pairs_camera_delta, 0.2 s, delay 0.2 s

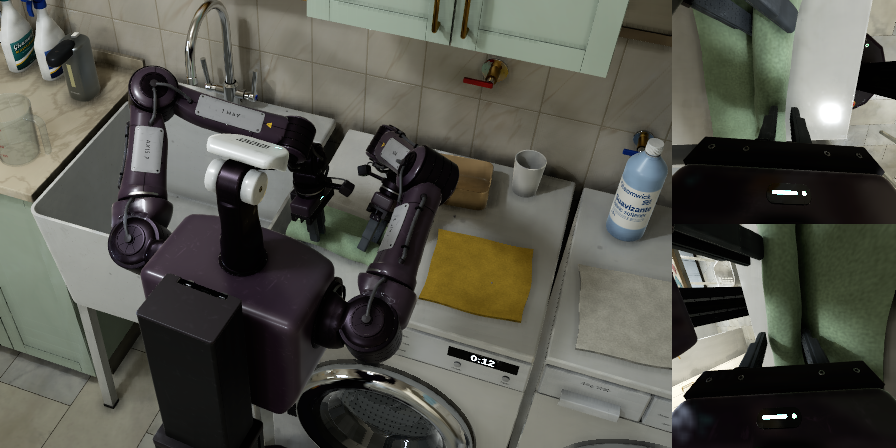R 70 47 1832, -43 89 14, 34 1 94, 50. L -41 18 1836, 11 75 66, -45 63 -64, 18. Base. Camera 1361, 1 -71 -70

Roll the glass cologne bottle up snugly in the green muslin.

R: position x=+3 y=-12 z=-4 rotation rx=+7.0 ry=+2.1 rz=-2.6 grip=+1 | L: position x=+0 y=+0 z=+0 | base forward=+0 left=+0 turn_left=+0.0
